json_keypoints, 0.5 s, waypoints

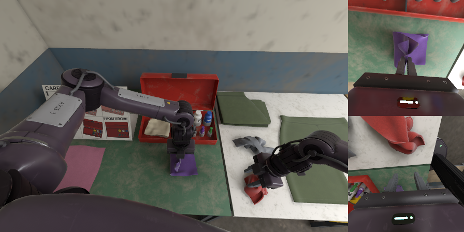R 390 -212 127, -7 25 -97, -97 -26 0, 44. L 410 81 94, 0 0 -100, 26 -97 0, 7. Base. Head 17 52. Camera 128 21 758, 59 18 -79, 30 -96 0
{"right": {"points": [398.2, -241.8, 243.1, 420.9, -203.7, 127.0, 358.9, -220.5, 127.2]}, "left": {"points": [410.5, 80.6, 213.8, 413.6, 67.8, 93.8, 406.7, 93.4, 93.9]}, "base": [0.0, 0.0, 0.000], "head": [0.300, 0.902]}

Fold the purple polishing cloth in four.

{"right": {"points": [398.3, -241.8, 243.1, 420.9, -203.6, 127.1, 358.9, -220.4, 127.2]}, "left": {"points": [421.4, 42.8, 165.2, 424.6, 30.4, 45.2, 418.1, 54.5, 45.2]}, "base": [-0.1, 0.0, 0.000], "head": [0.301, 0.902]}
